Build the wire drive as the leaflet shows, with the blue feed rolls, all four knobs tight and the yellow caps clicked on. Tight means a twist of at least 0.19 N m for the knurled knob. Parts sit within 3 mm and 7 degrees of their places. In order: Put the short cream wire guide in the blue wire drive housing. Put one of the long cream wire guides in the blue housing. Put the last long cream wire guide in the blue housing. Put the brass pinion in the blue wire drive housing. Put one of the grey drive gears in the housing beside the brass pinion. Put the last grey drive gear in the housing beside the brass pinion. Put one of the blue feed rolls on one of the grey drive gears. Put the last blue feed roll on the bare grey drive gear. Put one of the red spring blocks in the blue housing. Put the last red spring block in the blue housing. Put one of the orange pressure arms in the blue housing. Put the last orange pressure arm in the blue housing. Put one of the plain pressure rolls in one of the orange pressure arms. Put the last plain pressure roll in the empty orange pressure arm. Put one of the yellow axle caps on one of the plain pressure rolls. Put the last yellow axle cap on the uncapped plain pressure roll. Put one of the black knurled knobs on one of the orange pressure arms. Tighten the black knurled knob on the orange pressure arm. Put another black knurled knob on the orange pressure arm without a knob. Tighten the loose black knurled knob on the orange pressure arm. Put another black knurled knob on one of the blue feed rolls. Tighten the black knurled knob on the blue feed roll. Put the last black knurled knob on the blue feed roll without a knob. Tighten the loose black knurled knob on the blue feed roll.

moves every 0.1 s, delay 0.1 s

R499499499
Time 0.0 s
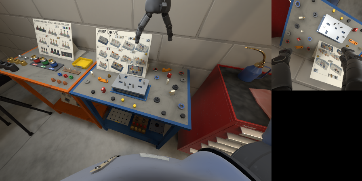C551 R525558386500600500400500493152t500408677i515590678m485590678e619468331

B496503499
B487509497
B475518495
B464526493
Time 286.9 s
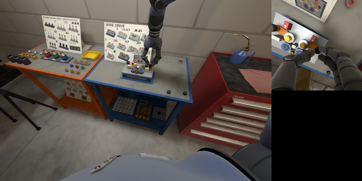C551 R527603396500600499597500524010t500483677i515516678m485515678e596455331

R499498497500452500500e497497499
R501499497500453500500e505503503
R501501499500458500500e515514509
R500504499500468500500e523525515
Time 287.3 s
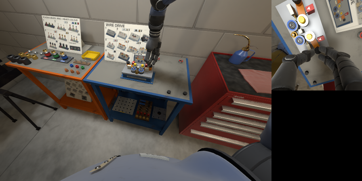C551 R527602395500600500558500581010t500483677i515516678m485515678e594453329

R499506499500489500500e525529517
R498506499500509500500e524531518
R497504499500527500500e521530516
R497503499500539500500
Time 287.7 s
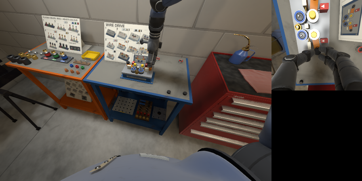C551 R527605395500600500540500592010t500483676i515516678m485516678e603463335

R498502500500546499500
R498502500500550499500m500498499
R498501500500552500500e508516509
R498501500500553500500
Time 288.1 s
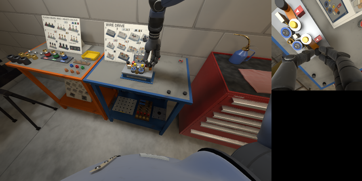C551 R527605396500600500586500551011t500482677i515516678m485517679e609471339

R499501500500552500500t500501500m500497499e507515507
R498501500500552500500m500496499
R498500500500552500500i500499500
R499500500500552500500t500502500i500499500e507514507
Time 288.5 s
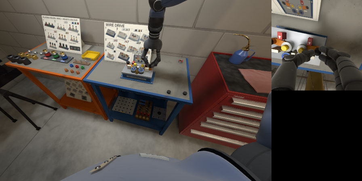C551 R526605396500600500598500478012t500482677i515516678m485518678e612476341

R499500500500552500500m500495499
R499500499500552500500e506513505
R500500500500552500500t500502499m500494498
R500500500500552500500
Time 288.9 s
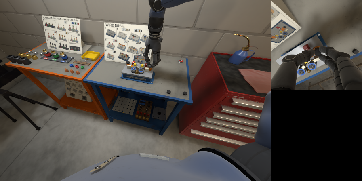C551 R527605396499600500556500417012t500482677i515516678m485517679e615481343

R499500500500551500500i500498500e505513506
R496500499500550500500t500503499i500499500m500488497
R493500499501550500500i500500499m500485496e504512505
R491501501501551501500i500501500m500482495e505513504
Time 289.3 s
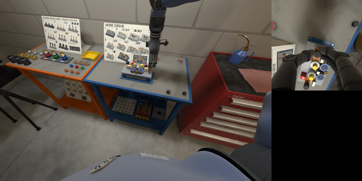C551 R529605396501600499488499401014t500483677i515515678m485525680e617486345

R489501504502552501500t500500499m500480494e505513505
R486501507503553501500t500499500m500480493e505514505
R496503502501553500500m500483494e508514503
R501502497501552501500e511514501
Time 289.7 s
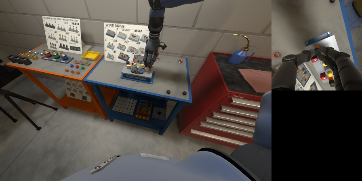C551 R527605397501600500426500433009t500482676i515516678m485512677e618490347

R502501496501551501500t500503500m500495499
R501502496500551500500m500497500e506512503
R500503496499550500500t500503500m500499500e504510503
R499503496499550500500i500499500m500500501
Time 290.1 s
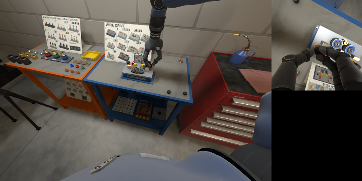C551 R528605396500600501400500500008t500481677i515516678m485508675e622494347

R499503496500550499500t500503499m500502501
R498503496499550499500t500503499m500503502e501512505
R497503496499549500500t500503499m500504502e500507503
R497503496499547500500i500498499m500505502e495488497
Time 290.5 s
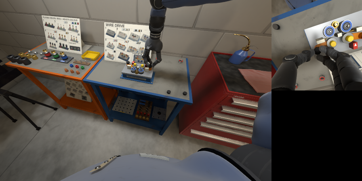C551 R528605396500600501425500566008t500482677i515517678m485509676e623497348

R497502497499543500500t500503499m500506503e491478494
R497498497500533500500m500507503
R497494498500522500500t500503499m500508504e500496498
R498494499500512501500t500503499i500497500m500508503
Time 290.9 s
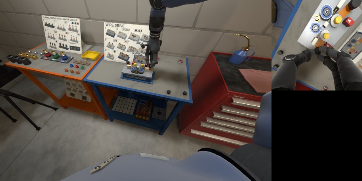C551 R528604395501600500475500597008t500483677i515517678m485511677e621491346

Rt500501499i500498500m500503501
Rt500498500i500500501m500499499
Ri500501500
R498498498500498500500t500498501m500498499
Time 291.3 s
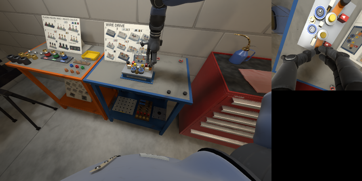C551 R528603395500600500485500599008t500485676i515514678m485517679e621491345

R498497499500486499500
R499496499500473499500e497495499
R500497499500462500500e498493497
R501498499500455500500
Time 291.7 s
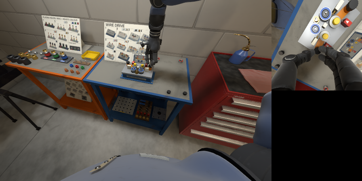C551 R527603395501600500466500594010t500483677i515515678m485516678e620489345

R501499500500452500500e498493497
R500498501500451500500
R500498501500451500500e496491497
R499498500500452500500
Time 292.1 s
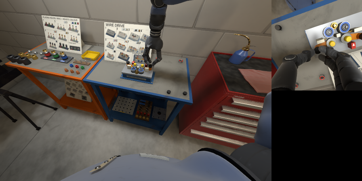C551 R528603395500600500419500559010t500483677i515515678m485516678e619485343

R499498500500452500500e495491497
R499499499500451500500
R499499500501451500500e495492497
R499498500501452500500
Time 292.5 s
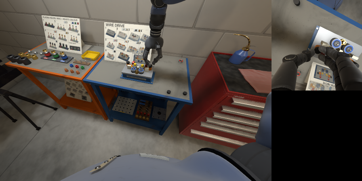C551 R528602396500600500402500483010t500483677i515515678m485516678e617481342

R498498500500452500500e493491498
R498499500500451500500
R498499500500450500500e492490497
R499499499500449500500
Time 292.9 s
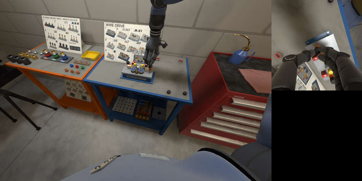C551 R528603396500600500430500428010t500483677i515515678m485516678e614477341

R498499499501449500500e492490497
R498499499501450500500
R498498499500450500500e491489496
R498499498500449500500
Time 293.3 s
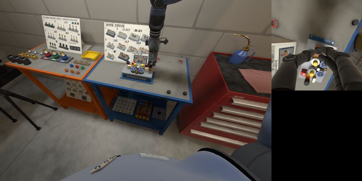C551 R528603397500600500506500400010t500483677i515515678m485516678e611472339

R498498498500449500500e490489496
R497498498500449500500
R498499497500449500500e489488496
R499500497500450500500
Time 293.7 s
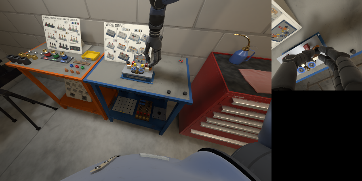C551 R527603396500600499566500425010t500483677i515515678m485516678e606466336

R498499497500450501500e490489494
R498499498500449501500
R499497498501449500500
R499497498501449500500e488488495
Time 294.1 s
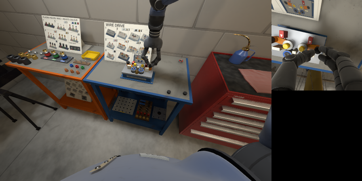C551 R527603396500600499600500499010t500483677i515515678m485516678e601460334

R499498497500449500500
R500498497500450500500
R501499497500450500500
R501500498500456500500e502503502
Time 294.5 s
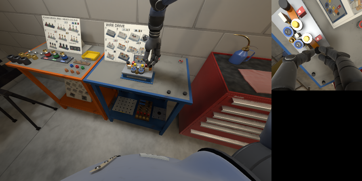C551 R527603395500600500574500567010t500483677i515515678m485516678e596455331

R500502499500465500500e518518510
R500506499500484500500e525528516
R500508499500505500500e524531518
R498505499500524500500e522531517
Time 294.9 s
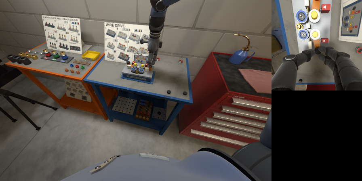C551 R527604395500600500534500594010t500483677i515515678m485516678e601459333

R497502499500537500500
R498502500500545500500i500501501
R498502500499550499500
R498503500499552499500e506516510
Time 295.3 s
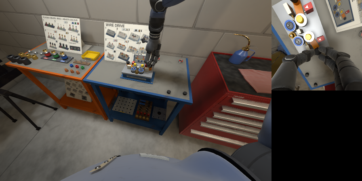C551 R527605395500600500573500568010t500483677i515515677m485516678e608469338

R498502500500552500500i500501501
R499502500500552500500m500499500
R499502500500553500500i500502501e507515507
R499502500500553500500
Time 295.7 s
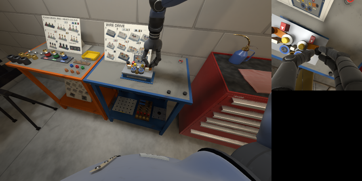C551 R527605396499600500600501501010t500483677i515515678m485516678e612475341

R499501500500552500500t500501499
R500501500500552500500e506514506
R500501500500552499500m500498499
R500501500500552499500t500502500
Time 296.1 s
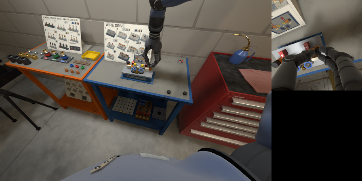C551 R527605396499600500573501432011t500482676i515516678m485516678e615480342

R501501500500551500500e508514505
R500501499500550500500m500496499
R498501499500551500500i500499500m500492498
R496501499500551500500t500503499m500488497e505513505
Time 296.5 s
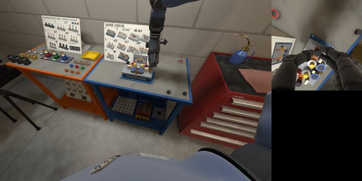C551 R528605397500600500518500402015t500482677i515517679m485522680e617484344

R493501500501551501500m500485496e505512504
R490501503502551501500t500501500m500483496e505513505
R488501506502552501500t500499500m500481495e505514505
R494503503501553500500m500484495e505514504
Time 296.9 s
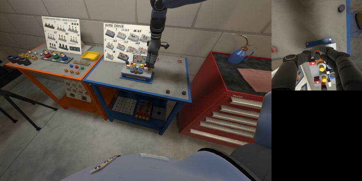C551 R528605396500600499443499418011t500484676i515516678m485521679e618489346

R499502499501552500500m500486496e509513502
R501500497501551500500m500492497
R500501497500551500500i500499499
R500502497500551500500t500503500m500493497e505512503
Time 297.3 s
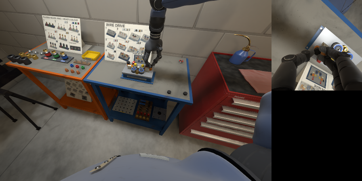C551 R528606396500600500402500478011t500481677i515517679m485512678e621493347

R500501496500551500500m500494498
R499501496500550500500t500504499i500498499e504510503
R499501496500550500500t500504499m500495498e502511504
R498501496500550500500i500497499e501509503
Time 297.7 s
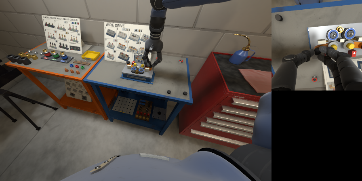C551 R528606395500600501409500541011t500482677i515517678m485513678e623497347

R498501496499547500500t500504499m500495498e496492498
R498501497499544500500m500495498e491477494
R498497497500535500500i500496499e492482495
R498492498500525500500m500496498
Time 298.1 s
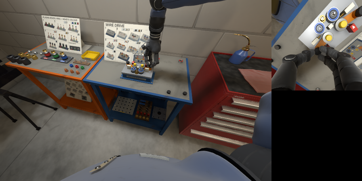C551 R528606395500600500463500593010t500482677i515517678m485514678e621493346

R498492499500514500500i500495499
Ri500498500
Rt500498500m500498499
Rm500499500
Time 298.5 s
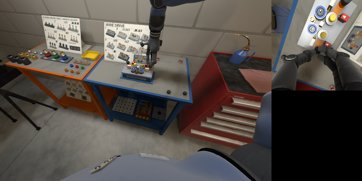C551 R528604395500600500485500599005t500485676i515514678m485513677e621491346

R499498498500499500500i500501500
R500497499500489500500i500502500m500503501
R501497500500476500500m500504501e501495497
R500497500500464500500
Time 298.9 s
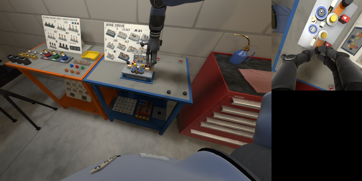C551 R528603395500600500479500598007t500483676i515514678m485512677e621490345

R500498499500456500500m500502501e497492497
R500499500500452500500
R500498500500451500500
R500499499500451500500e496492497
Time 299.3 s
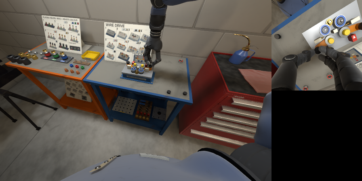C551 R528603395500600500434500575009t500483676i515516678m485515678e619486344

R499499500500452500500
R498498500501452500500e495491497
R499498500501451500500
R499498500500451500500e495491497
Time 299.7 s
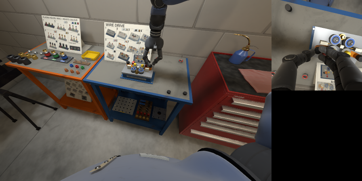C551 R528603396500600500400500504010t500483676i515516678m485516678e618482342

R499498500500451500500
R498498501500450500500e493490497
R498499500500450500500
R497499500501450500500e492490497
